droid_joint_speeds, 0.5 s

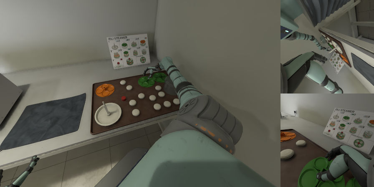R joints 24 54 13 50 106 -82 8, 494 -556 1056, 11 54 -83, 98 -19 0, 48, tips 12 10 105, 18 70 106, 3 70 105. L joints -8 75 -16 127 -37 26 0, 369 223 1141, 90 -38 -21, 39 92 0, 81, tips 13 10 103, 18 -89 104, 3 -90 105. Torso joints 417. Base. Head -44 47. Camera 52 -56 1549, 49 -47 -73, -69 -72 0

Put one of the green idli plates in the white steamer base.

[0.01, -0.02, 0.00, -0.04, -0.01, 0.01, -0.05, 0.41, 0.000, 0.000, 0.000, 0.000, 0.000, 0.000, 0.000, 0.000, 0.000, 0.00, 0.00, 0.00, 0.00, 0.00, 0.00, 0.00, 0.00, 0.000, 0.000, 0.000, 0.000, 0.000, 0.000, 0.000, 0.000, 0.000, 0.000, 0.000, 0.000, 0.000, 0.00, 0.00]
